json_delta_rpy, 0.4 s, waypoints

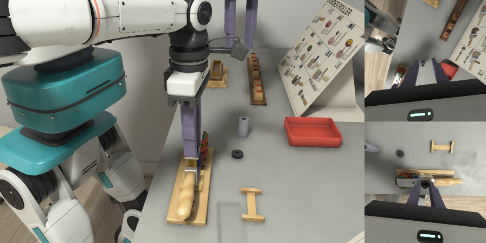R 413 -43 913, 0 0 -100, 24 -97 0, 26. L 399 239 1039, 0 0 -100, 60 80 0, 42. Base. Camera 665 -502 1272, -44 74 -50, 87 49 -4

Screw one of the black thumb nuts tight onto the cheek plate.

{"right": {"position": {"x": -0.1, "y": 0.5, "z": 0.1}, "rotation": {"roll": 0.0, "pitch": 0.0, "yaw": -55.1}, "grip": 0.17}, "left": {"position": {"x": -0.1, "y": 0.1, "z": 0.2}}, "base": {"forward": -0.6, "left": 0.0, "turn_left": 0.0}}
